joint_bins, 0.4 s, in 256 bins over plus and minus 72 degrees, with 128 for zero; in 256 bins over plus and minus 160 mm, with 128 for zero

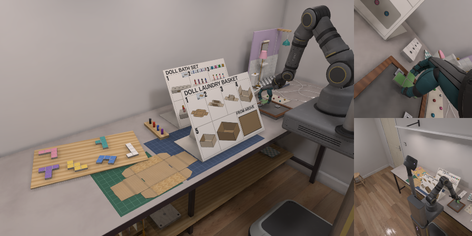R joints 9 38 -14 125 139 25 -151, 455 -120 51, 0 -2 -100, 100 -6 0, 42, tips 12 11 105, 17 66 105, 4 66 105. Torso joints 595. Base. Camera -281 1125 636, 69 -56 -46, -62 -78 1

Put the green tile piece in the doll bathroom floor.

122 133 122 127 128 132 131 87 129 128 128 128 128 128 128 128 128 128 128 128 128
